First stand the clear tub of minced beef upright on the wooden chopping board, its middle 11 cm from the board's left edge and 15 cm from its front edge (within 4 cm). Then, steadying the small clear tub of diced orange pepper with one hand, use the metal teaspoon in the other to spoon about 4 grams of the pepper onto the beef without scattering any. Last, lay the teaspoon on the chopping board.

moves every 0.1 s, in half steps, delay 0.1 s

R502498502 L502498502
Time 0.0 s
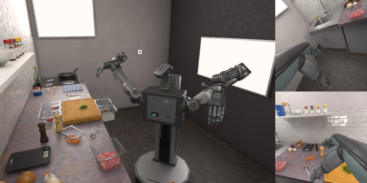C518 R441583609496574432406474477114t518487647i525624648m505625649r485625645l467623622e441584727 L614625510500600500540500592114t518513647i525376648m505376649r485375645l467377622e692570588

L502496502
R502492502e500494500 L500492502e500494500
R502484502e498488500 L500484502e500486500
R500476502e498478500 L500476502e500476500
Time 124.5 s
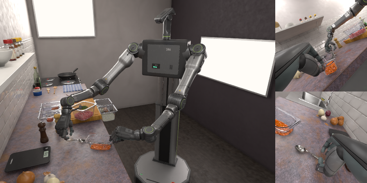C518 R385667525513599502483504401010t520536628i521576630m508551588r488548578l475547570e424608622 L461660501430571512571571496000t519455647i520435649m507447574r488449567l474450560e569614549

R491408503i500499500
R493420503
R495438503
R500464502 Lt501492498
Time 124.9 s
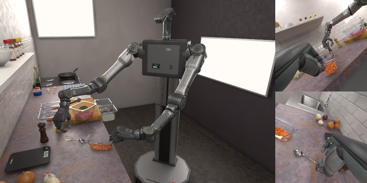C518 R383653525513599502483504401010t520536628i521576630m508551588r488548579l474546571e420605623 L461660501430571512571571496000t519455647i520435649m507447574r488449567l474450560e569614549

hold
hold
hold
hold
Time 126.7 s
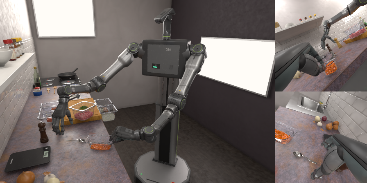C518 R383648526516599502482505402099t518499648i525616650m505617649r485617645l467613627e418603624 L461660501430571512571571496000t519455648i520435649m507447574r488449567l474450560e569614549

R493422558501506480500t500510500i500491499m500489500r500489500l500493503
R490412577502506472500t500510500i500491500m500490500r500489500l500493501
R487414595505508466500t500511500i500490500m500490500r500489500l500491501
R485418609506508462500t500511500i500490500m500489500r500490500l500490500
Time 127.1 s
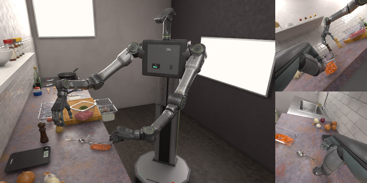C518 R382637535526597502480507402077t518510648i525605649m505605649r485605645l468604630e411597634 L461660501430571512571571496000t519455648i520435649m507447574r488449567l474450560e569614549

R486428615506510460500t500510500i500489500m500489500r500490500l500495500
R485438623504510458500t500502500i500490500m500494500r500495500l500496500
R484450627505510456500t500502500i500495500m500495500r500495500l500496500
R484464631505510454500t500499500i499500500m500499500r500496500
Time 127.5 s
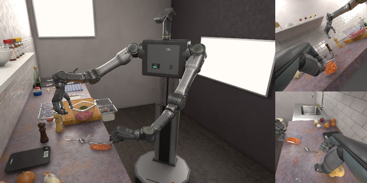C518 R380626553546589503477515404055t518519648i525592649m505593649r485594645l467596630e403589650 L461660501430571512571571496000t519455648i520435649m507447574r488449567l474450560e569614549

R485484625507510455500t500505500i500499500m500498500
R486506613506510458500t500501500i500498500m500498500
R488522589505508466500t500502500m500499500
R492528562504506476500t500506500i500496500m500498500
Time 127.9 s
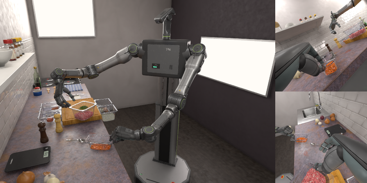C518 R378623573566575502477523406051t518522648i525590649m505590649r485591645l467593630e400585663 L461660501430571512571571496000t519455648i520435649m507447574r488449567l474450560e569614549

R498524536502504484500t499500500i500499500m500499500
R501514518501502492500t500499500i500501500
Rt500497500
Ri500501500
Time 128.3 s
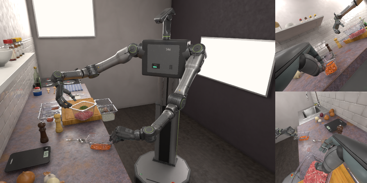C518 R377627579572569502477526406049t518523648i525589649m505589649r485591645l467593630e400586665 L461660501430571512571571496000t519455648i520435649m507447574r488449567l474450560e569614549

hold
hold
R508510499
R515522496
R521538493
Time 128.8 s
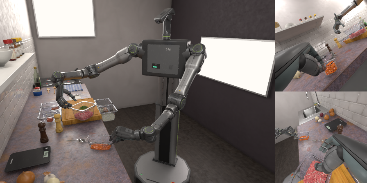C518 R378628579572569502477527406050t518522648i525590649m505589649r485591645l467593630e401587665 L461660501430571512571571496000t519455648i520435649m507447574r488449567l474450560e569614549

R526546492
R526552492
R525554494
R522552499500500502500
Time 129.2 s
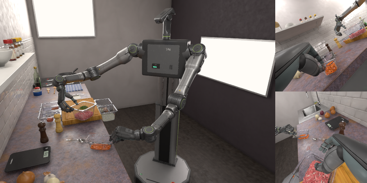C518 R381637577572569502477527406050t518522648i525590649m505589649r485591645l467593630e404592664 L461660501430571512571571496000t519455648i520435649m507447574r488449567l474450560e569614549

R517548505
R513542508
R509532509 Lt502491497
R507520505
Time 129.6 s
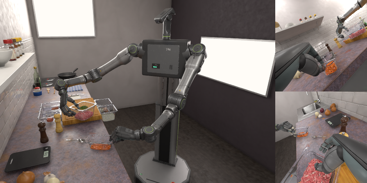C518 R383644578572569502477526406050t518522648i525590649m505589649r485591645l467593630e406596664 L461660501430571512571571496000t519455648i520435649m507447574r488449567l474450560e569614549

hold
hold
Rt500502500i500498500m500499500r500498500l500499500
Rt500505500i500495500m500495500r500495500l500496500
Ri500495500r500495500l500496500
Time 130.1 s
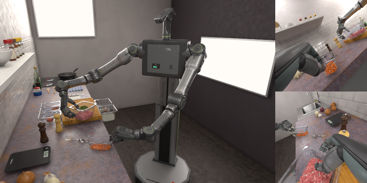C518 R383646578572570502477526406048t518523648i525589649m505589649r485589645l467592630e406596664 L461660501430571512571571496000t519455648i520435649m507447574r488449567l474450560e569614549

Rt500505500i500495500m500495500r500495500l500496500
Rt500504500i500495500m500495500r500495500l500495500
Rt500504500i500495500m500495500r500495500l500495500
Rt500504500i500495500m500495500r500495500l500495500
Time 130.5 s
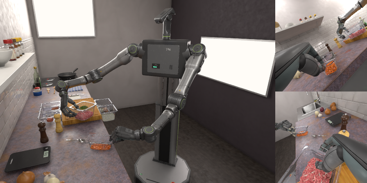C518 R383646578572570502477526406035t518529648i525582649m505582649r485582645l467586630e406596664 L461660501430571512571571496000t519455648i520435649m507447574r488449567l474450560e569614549

Rt500504500i500495500m500495500r500495500l500495500
Rt500504500i500495500m500495500r500495500l500495500
Rt500505500i500495500m500495500r500495500l500495500
Rt500505500i500495500m500495500r500495500l500495500
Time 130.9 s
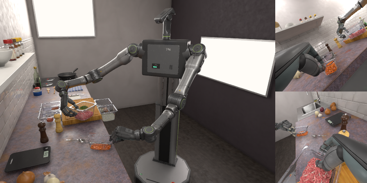C518 R383646578572570502477526406024t518533648i525575649m505575649r485576645l467579630e406596664 L461660501430571512571571496000t519455648i520435649m507447574r488449567l474450560e569614549

Rt500505500i500495500m500495500r500495500l500495500
Rt500505500i500494500m500495500r500495500l500494500
Rt500505500i500494500m500495500r500495500l500494500
Rt500505500i500494500m500495500r500495500l500494500
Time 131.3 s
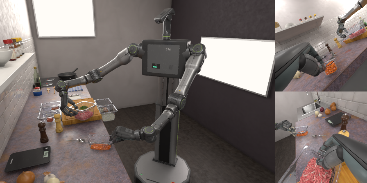C518 R383646578572570502477526406011t518540648i525569650m505569649r485570645l467572630e406596664 L461660501430571512571571496000t519455648i520435649m507447574r488449567l474450560e569614549

Rt500505500i500494500m500495500r500495500l500494500
Rt500505500i500499500m500495500r500495500l501494500
Rt500505500i500500499m500496500r500496500
Rt500507498i500493498m500499499r500495500l500496500
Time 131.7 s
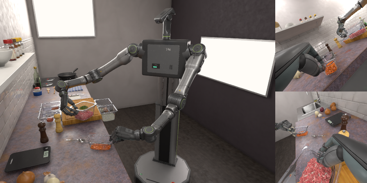C518 R383646578572570502477526406002t518545649i525565650m505563650r485563645l467565630e406596664 L461660501430571512571571496000t519455648i520435649m507447574r488449567l474450560e569614549

Rt502520492i499485495m500496497r500495500l500496500
Rt503531485i498479492m500492495
Rt504534483i498479490m500491495r501494497
Ri499479491m501491496r502494497
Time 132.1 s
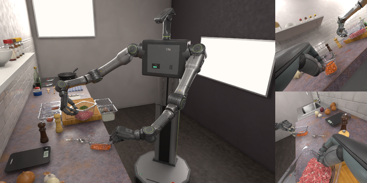C518 R383646578572570502477526406000t518547648i524563650m505562648r484560646l467560630e406596664 L461660501430571512571571496000t519455648i520435649m507447574r488449567l474450560e569614549

hold
Rt505534484i503479491
Rr500496498
R504496503502500500500
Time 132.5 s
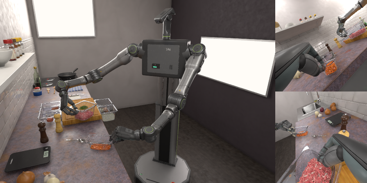C518 R383646578572570501477526406000t518547648i520562649m505561648r486558645l467560630e406596664 L461660501430571512571571496000t519455648i520435649m507447574r488449567l474450560e569614549

hold
hold
R502480502
R502466502
R502454502
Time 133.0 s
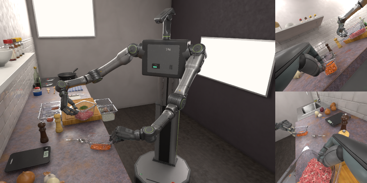C518 R383645578572570502477526406000t518547648i520562649m505562648r485559645l467560630e406596665 L461660501430571512571571496000t519455648i520435649m507447574r488449567l474450560e569614549

R504452501502500498500
R504462501
Rt503534483i503479490
hold
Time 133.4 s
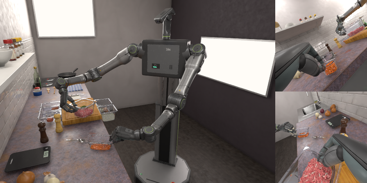C518 R383639578572570502477526406000t518547648i520562649m506562648r484559645l467560630e405593666 L461660501430571512571571496000t519455648i520435649m507447574r488449567l474450560e569614549

hold
R502494502i500481492m500493496
R504494503502500498500
Ri497484493
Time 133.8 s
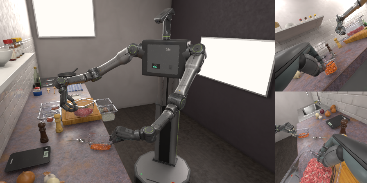C518 R383639578572569502477527406000t520544648i531559649m505562648r484562646l467560630e404593666 L461660501430571512571571496000t519455648i520435649m507447574r488449567l474450560e569614549

Ri493491496m500493497r502492496
Ri494489495r502491496
Ri497484493
R499494508502504498500
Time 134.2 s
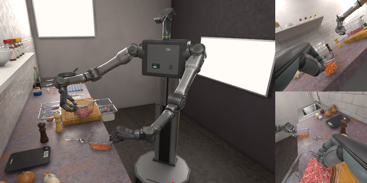C518 R383639578572569502477527406000t518546648i525561649m505562648r484561645l467560630e404593666 L461660501430571512571571496000t519455647i520435649m507447574r488449567l474450560e569614549

R489492519504512499500
R478492535504524499500i500482492r502493497
R468490552502534500500
R462490563502540500500
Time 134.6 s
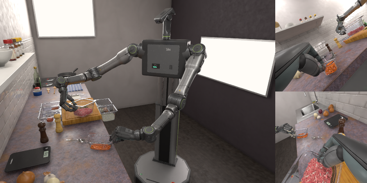C518 R381638581572569497470528409000t516546647i521561649m505562648r485561645l467560630e404591673 L461660501430571512571571496000t519455647i520435649m507447574r488449567l474450560e569614549

R459492571502544500500t506535484i502481492
R459494571502546500500
R458496572502546500500i499483493
R463500569500546498500i493490495r501492496
